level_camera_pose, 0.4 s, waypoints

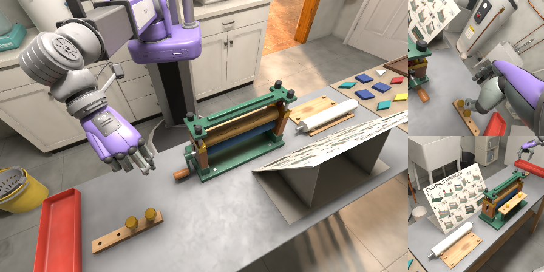R -165 331 221, -1 100 -1, 73 0 -68, 47, tips 15 17 122, 24 78 123, 6 78 123, -8 31 78, -18 32 70. Base. Camera 586, -6 76 65, 100 7 0
R459583305499600499573500432047t500500500i500500500m500500500r500500500l500500500 B500500500

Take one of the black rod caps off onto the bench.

R468572320500600500583501443047i500501500m500501500r500499499
